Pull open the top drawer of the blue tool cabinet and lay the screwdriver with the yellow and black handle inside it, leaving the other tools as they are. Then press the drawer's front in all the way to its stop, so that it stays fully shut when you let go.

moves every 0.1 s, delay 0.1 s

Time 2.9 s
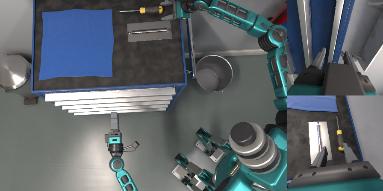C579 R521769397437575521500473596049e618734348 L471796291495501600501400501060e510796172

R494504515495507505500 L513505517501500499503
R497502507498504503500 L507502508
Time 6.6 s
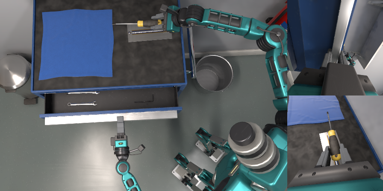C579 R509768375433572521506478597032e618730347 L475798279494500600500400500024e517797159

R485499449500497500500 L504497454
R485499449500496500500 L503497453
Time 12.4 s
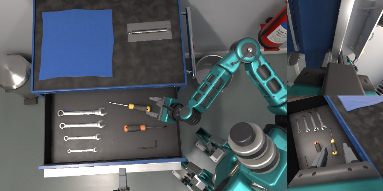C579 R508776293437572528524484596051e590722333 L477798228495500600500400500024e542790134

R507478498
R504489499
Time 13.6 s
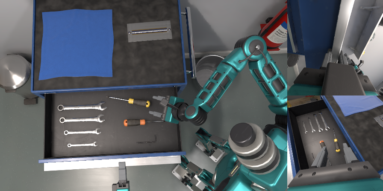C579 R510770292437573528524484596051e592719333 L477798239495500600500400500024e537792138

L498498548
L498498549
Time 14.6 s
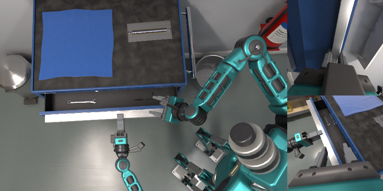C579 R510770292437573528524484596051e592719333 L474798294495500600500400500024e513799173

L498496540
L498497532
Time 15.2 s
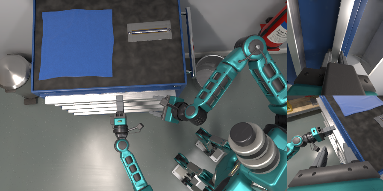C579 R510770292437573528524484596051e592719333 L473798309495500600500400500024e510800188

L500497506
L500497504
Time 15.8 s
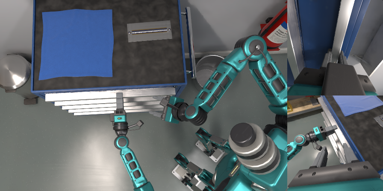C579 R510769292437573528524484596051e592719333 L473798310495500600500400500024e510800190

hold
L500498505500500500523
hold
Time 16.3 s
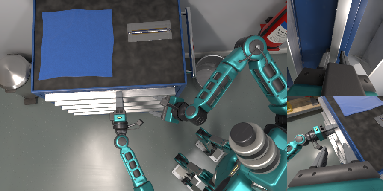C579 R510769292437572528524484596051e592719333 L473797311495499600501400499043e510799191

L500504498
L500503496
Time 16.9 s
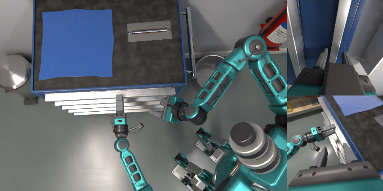C579 R510770292437573528524484596051e592719333 L474797304495500600501400500047e511800184

L502497460
L502496461
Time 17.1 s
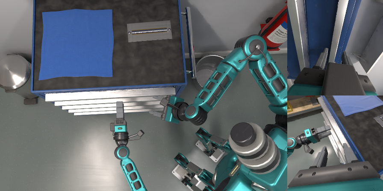C579 R510770292437573528524484596051e592719333 L474797293495500600500400500047e511798175

L502498470
L501499480
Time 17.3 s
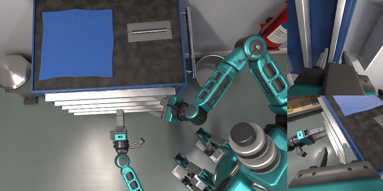C579 R510770292437573528524484596051e592719333 L474796288495500600500400500047e513798168

L501499490
hold
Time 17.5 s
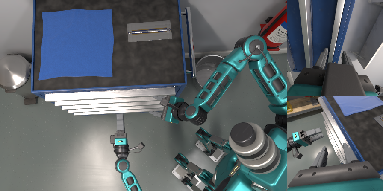C579 R510770292437573528524484596051e592719333 L475796285495500600500400500047e514798166

hold
hold
hold
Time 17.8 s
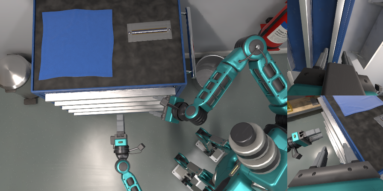C579 R510770292437573528524484596051e592719333 L475796285495500600500400500047e514798166

hold
L499502501
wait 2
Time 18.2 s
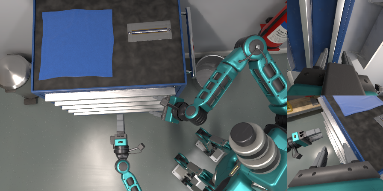C579 R510770292437573528524484596051e592719333 L475796285495500600500400500047e514798167

hold
hold
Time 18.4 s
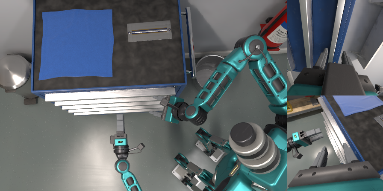C579 R510770292437573528524484596051e592719333 L474796285495500600500400500047e514798167

hold
hold
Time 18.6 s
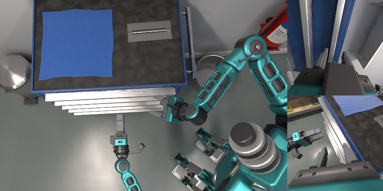C579 R510770292437573528524484596051e592719333 L474796285495500600500400500047e514798167

hold
hold
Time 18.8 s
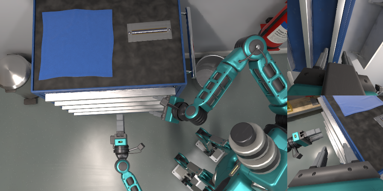C579 R510770292437573528524484596051e592719333 L474796285495500600500400500047e514798167

hold
hold
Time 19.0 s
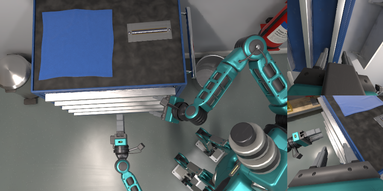C579 R510770292437573528524484596051e592719333 L474796285495500600500400500047e514798167

done
